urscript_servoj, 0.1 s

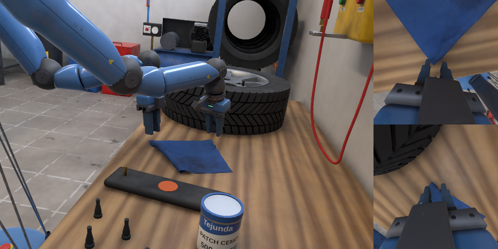R joints -1 43 54 4 -84 -17, 720 -190 50, 21 7 -97, 31 -95 0, 28. L joints -33 28 80 4 -102 -34, 526 -94 50, 5 -13 -99, -93 -37 0, 28. Torso joints 546. Camera -23 -949 454, 59 73 -35, 79 -60 9
servoj([-0.0173, 0.7443, 0.9400, 0.0651, -1.4680, -0.2960]) # right
rq_move(179) # right
servoj([-0.5757, 0.4922, 1.3941, 0.0781, -1.7719, -0.5926]) # left
rq_move(179) # left
set_torso([0.546])

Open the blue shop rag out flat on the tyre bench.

servoj([-0.0242, 0.7444, 0.9251, 0.0628, -1.4522, -0.2891]) # right
servoj([-0.5708, 0.4841, 1.3934, 0.0791, -1.7623, -0.5968]) # left
